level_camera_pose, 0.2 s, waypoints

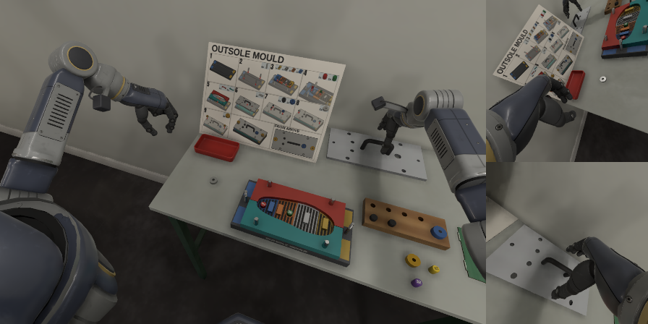R 434 524 532, 0 100 0, 32 0 95, 94, tips 15 -8 124, 21 99 126, 4 104 125, -12 104 122, -28 102 103. L -222 444 484, 0 100 0, -91 0 -42, 24, tips 15 -27 125, 23 -66 125, 7 -66 125, -10 -40 66, -21 -39 59. Base. Camera 607, 0 77 64, 100 0 0
R609631383500600500532500595094t500500500i500500500m500500500r500500500l500500500 L445611371500600500409500458024t500500500i500500500m500500500r500500500l500500500 B500500500

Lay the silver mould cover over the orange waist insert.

R609631384500600500532500595073t500514500i500493499m500488500r500488500l501493503 L444611371500600500409500458024t500501500l500500499
